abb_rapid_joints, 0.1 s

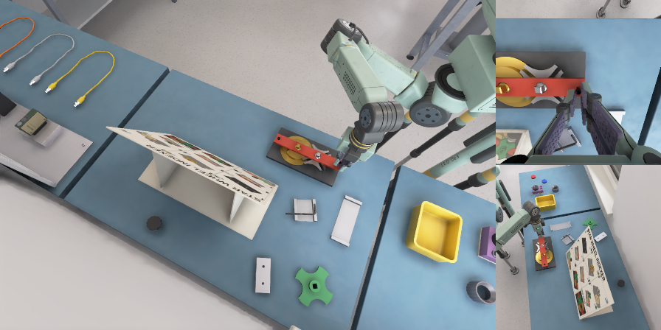R joints 34 102 -65 126 -66 102 -147, 524 181 71, 0 0 -100, -90 44 0, 8. Torso joints 569. Base. Camera 823 507 776, -1 -40 -92, -100 -2 2
MoveAbsJ [34.0,101.9,-65.4,125.5,-65.6,102.4,-147.3], vmax, fine, tool0;
g_MoveTo 8.4;
Set_torso [569.3];
Set_base [0.0,0.0,0.0];

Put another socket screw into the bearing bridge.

MoveAbsJ [34.0,101.7,-65.6,125.7,-65.9,102.3,-147.3], vmax, fine, tool0;
g_MoveTo 6.0;
